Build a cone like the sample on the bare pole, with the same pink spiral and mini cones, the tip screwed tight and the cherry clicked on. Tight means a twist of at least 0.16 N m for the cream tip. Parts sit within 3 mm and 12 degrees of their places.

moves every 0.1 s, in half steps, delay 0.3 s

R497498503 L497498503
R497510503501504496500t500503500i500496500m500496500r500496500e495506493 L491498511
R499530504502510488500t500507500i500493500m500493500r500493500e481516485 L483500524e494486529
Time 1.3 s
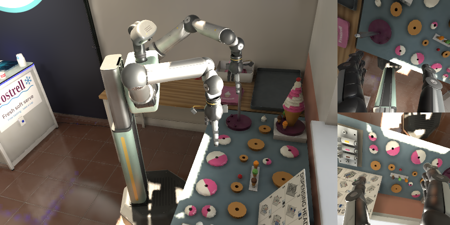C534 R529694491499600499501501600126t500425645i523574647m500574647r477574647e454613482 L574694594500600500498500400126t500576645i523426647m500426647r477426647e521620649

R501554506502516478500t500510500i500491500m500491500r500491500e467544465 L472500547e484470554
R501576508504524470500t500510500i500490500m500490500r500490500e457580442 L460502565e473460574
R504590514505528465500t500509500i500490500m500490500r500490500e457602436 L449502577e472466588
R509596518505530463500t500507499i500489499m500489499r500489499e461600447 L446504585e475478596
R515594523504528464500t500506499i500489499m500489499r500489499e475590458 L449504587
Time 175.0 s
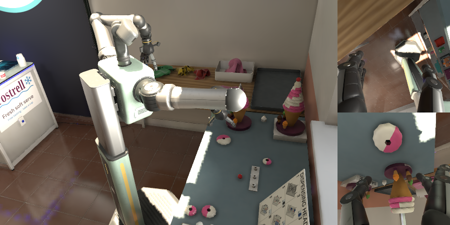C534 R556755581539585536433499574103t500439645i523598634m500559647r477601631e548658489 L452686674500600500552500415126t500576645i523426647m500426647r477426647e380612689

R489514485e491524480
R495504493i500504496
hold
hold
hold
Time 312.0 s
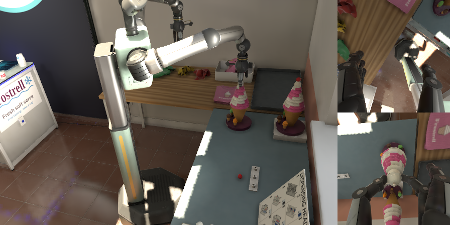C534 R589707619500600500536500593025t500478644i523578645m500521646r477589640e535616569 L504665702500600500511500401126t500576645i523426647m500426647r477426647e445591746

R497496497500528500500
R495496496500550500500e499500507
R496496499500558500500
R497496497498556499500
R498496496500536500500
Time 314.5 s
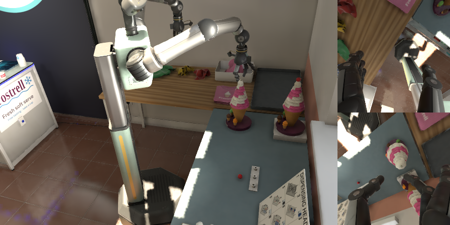C534 R585693608503600497572500570044t500469645i523601630m500530647r477602630e531601558 L504665702500600499511499401126t500576645i523426647m500426647r477426647e445591746

R472540405492494494500e495518418
R472546405494494492500e492522418
R473548403494494492500e487520425
R473552403494494492500e485520430
R475554407494494492500e483526432
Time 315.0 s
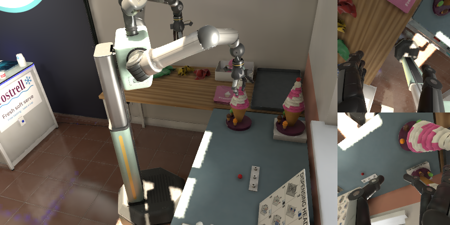C534 R578704581510599492568499574044t500468645i523602629m500530647r477602630e528603532 L504665702500600499511499401126t500576645i523426647m500426647r477426647e445591746

R474558409494494492500e483546426
R474560412494494492500e480558424
R477564411494494492500e476564426
R477566411494494492500e470566429
R476568416494492492500e465568432
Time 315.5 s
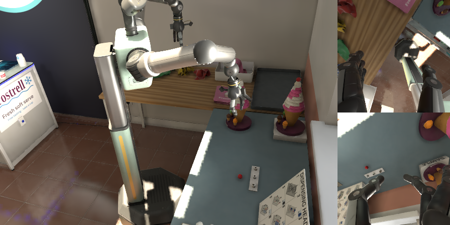C534 R571718558517598487564499577044t500468645i523602629m500530647r477602630e524610516 L504665702500600499511499401126t500576645i523426647m500426647r477426647e445591746

R476570418495492491500e460568436
R477572421495494491500e456568440
R477574421495494491500e449566443
R478574420495494491500e444556449
R479570421495494491500e445544460
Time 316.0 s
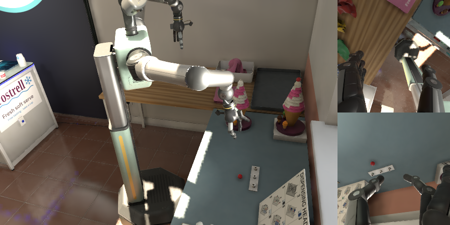C534 R565737535525595483558499581044t500468645i523602629m500530647r477602630e514628496 L504665702500600500511500401126t500576645i523426647m500426647r477426647e445591747

R480568424495494491500e447538464
R479564431495494491500e449536468
R483550445496496492500e464524481
R489534463497496495500e480512489
R496514483
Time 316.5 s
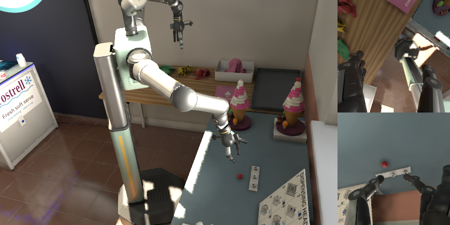C534 R558758512534592479553500585044t500468645i523602629m500530647r477602630e496644481 L504665701500600500511500401126t500576645i523426647m500426647r477426647e445591746

R497502497
hold
hold
R497498500
hold
